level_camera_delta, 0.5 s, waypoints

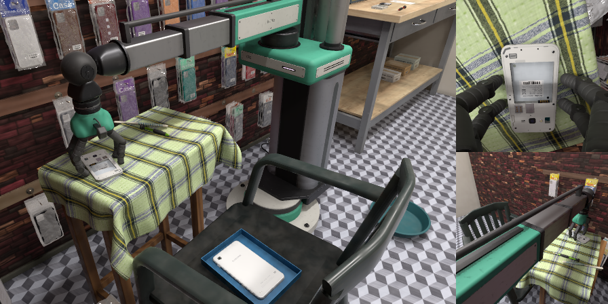R -324 501 741, 0 100 0, -80 0 -60, 73, tips 18 -44 147, 18 44 147, -18 44 147, -18 -45 147. Camera 1246, 0 53 84, 100 0 0

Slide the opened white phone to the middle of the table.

R500501500500500500478t500511499i500486499m500486499r500514499
